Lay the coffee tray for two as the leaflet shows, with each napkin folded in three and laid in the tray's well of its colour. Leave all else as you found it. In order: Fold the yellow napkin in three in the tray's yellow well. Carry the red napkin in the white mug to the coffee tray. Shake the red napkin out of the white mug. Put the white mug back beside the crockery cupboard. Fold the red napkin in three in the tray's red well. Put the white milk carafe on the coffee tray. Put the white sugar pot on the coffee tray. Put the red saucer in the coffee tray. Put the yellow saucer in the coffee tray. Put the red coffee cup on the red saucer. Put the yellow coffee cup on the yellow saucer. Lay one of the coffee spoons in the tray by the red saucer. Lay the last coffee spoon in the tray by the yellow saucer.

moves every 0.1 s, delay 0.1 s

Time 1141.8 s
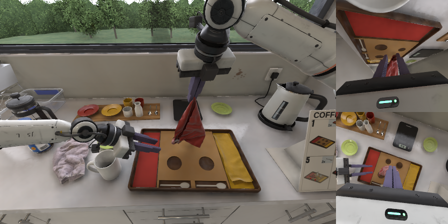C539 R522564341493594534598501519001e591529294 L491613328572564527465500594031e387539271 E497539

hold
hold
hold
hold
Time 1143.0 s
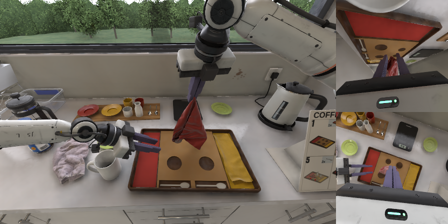C539 R522564341493594534598501519001e591529294 L491613328572564527465500594031e387539271 E497539

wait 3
R500499500500501501500 L500499500500500499500
R500499500500503501500 L500498500
R500498500499506502500 L500497499501499498500
R501497500499508503500 L500496498502499497500
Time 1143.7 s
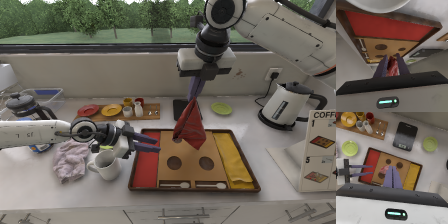C539 R522564341493594534599502515001e591529294 L491613328572564527465500594031e386539270 E497539

R501496499499510504500 L499496497502499497500
R501496499500511504500 L499495497501499496500
R501497500500511504500 L499494497501499496500
R500497500499511504500 L500495497502499496500
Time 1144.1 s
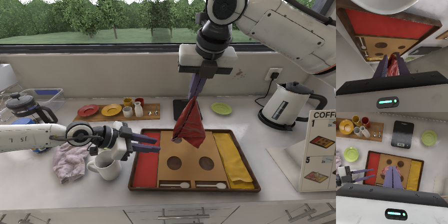C539 R521559347493593535600508499001e590526299 L490607333575559529464500593031e382538273 E497539

R501496500499510504500e501492498 L500495497502499496500
R500496500499510504500e502487496 L499495497501499497500
R501496500499511504500e501491497 L499494497502499497500
R501496500499511504500e500496499 L499494498502499496500
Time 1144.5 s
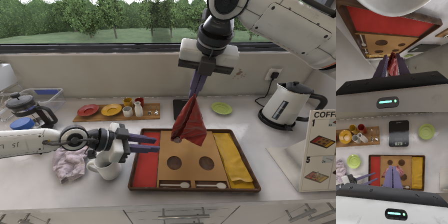C539 R522560341493594534598513483001e592525293 L491608326578554532462500592031e381542264 E497539

R501496500499511504500 L500495497501500496500
R500496500499511504500 L500496497501500496500
R500496500500511504500 L499495497502499496500
R500496500500511504500 L499495497502499496500
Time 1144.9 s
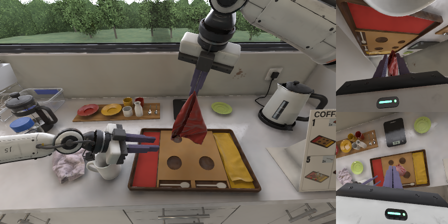C539 R523558341493594534592519467001e592524293 L491605325580549534461500592031e378546260 E497539

R501496500499511504500 L500495497502499497500
R501497501499510504500 L500495497501499497500
R501497500499510503500 L499494498501499496500
R501497500499511503500 L499495497502499496500
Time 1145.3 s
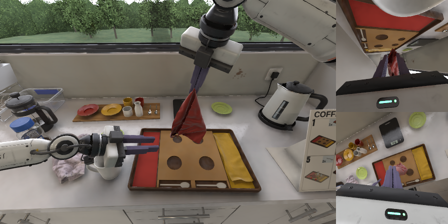C539 R523553347493594535585524452001e590520298 L489600329582544536460499592031e375545263 E497539

R500496500499511504500 L500495497502499496500
R501496500500511504500 L500495497502499496500
R501496500500511504500 L499495497501499496500
R500496500499511504500e501491497 L499494497501499496500
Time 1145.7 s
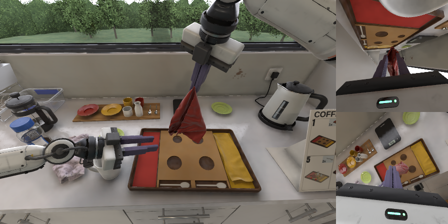C539 R524555341494593535574528439001e591523293 L490601322584538539458499591031e375553253 E497539

R500496501499511504500e502486495 L499495497502499497500
R501496501499511504500e502490497 L499495497502500497500
R501496500499510504500 L499494498502500496500
R500496500499510504500 L499495498501499496500
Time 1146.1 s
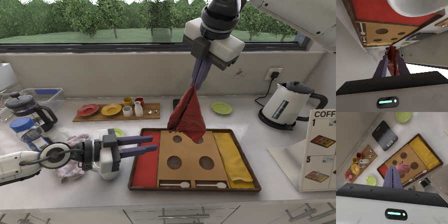C539 R523550347494594535561531427001e591515297 L489595327586532540457499590031e372554255 E497539

R500497500499511504500 L500495497501499496500
R500496500500511504500 L500494497502499496500
R501496500500511504500 L499495497502499496500
R501496500499511504500 L499495497502499496500
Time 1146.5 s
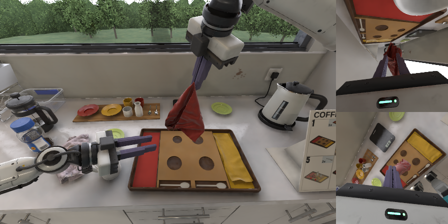C539 R524552341494594535546534418001e592519292 L489597320586526543456500590031e373562244 E497539

R501496500499511503500 L499495497501499496500
R501496500499510503500 L499494497501499497500
R501496500500510504500 L499495497502499497500
R501496500500510504500 L500495498502499497500
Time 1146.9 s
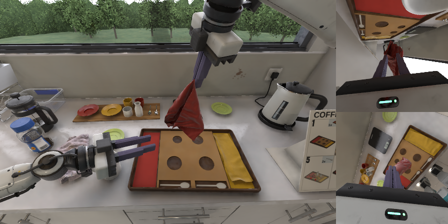C539 R524550341494594534531534411001e591518291 L489594319587521545454500589031e373566240 E497539

R500497500499507502500 L500496498501499497500
R500499500499504501500
R500500500500502501500
hold
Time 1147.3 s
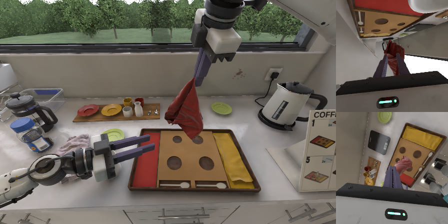C539 R524546346495594534521535409001e590515297 L487590324587518546454500589031e372565245 E497539

hold
hold
hold
hold
